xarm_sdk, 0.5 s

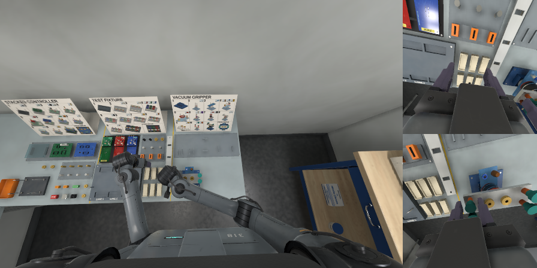R 228 144 164, 0 0 -100, 0 -100 0, 37. L 299 349 155, 0 0 -100, 0 -100 0, 71. Base. Camera 212 -2 981, 31 -1 -95, -3 -100 0
right.set_servo_cartesian([228.4, 144.2, 164.0, 179.8, 0.0, 0.1])
right.set_gripper_position(331)
left.set_servo_cartesian([298.7, 349.0, 155.1, 179.9, -0.1, 0.0])
left.set_gripper_position(639)
base.move(0.0, 0.0, 0.0)

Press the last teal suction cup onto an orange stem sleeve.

right.set_servo_cartesian([228.1, 141.5, 187.0, 180.1, 0.0, 0.1])
left.set_gripper_position(847)
base.move(0.1, -0.1, 0.0)
